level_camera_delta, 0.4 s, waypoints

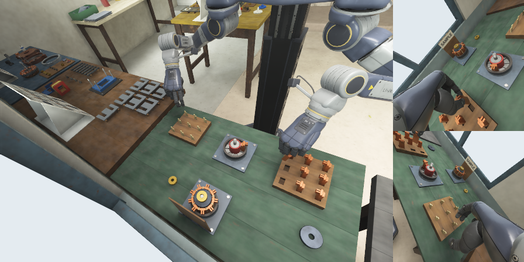R -156 513 613, 0 100 0, -4 0 -100, 52, tips 15 14 124, 24 81 126, 6 80 125, -10 40 66, -21 39 59. L 202 517 304, 0 100 0, 81 0 58, 0, tips 15 -35 124, 16 -55 125, 6 -45 63, -10 -42 57, -22 -42 51. Base. Camera 1441, -13 77 63, 99 17 0

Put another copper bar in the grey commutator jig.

R499501500500501499499t500501500i500500500r500500500l500500499 L482498517499533500499t501490497i502509497m500500500r499499499l501501500 B500500500
